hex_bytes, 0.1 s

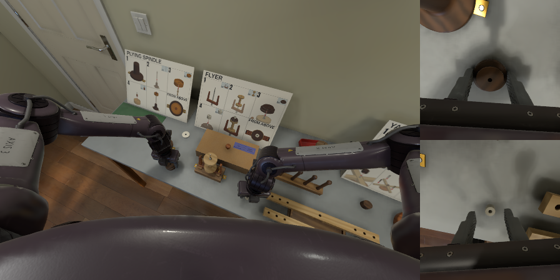R 162 709 172, 0 100 0, 100 0 -6, 44. L -192 734 328, 0 100 0, 98 0 -21, 52. Base. Head 3 57. Camera 750, 0 84 54, 100 0 0

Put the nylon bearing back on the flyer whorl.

8008008008008008009958008008008008008009E6800800800800800
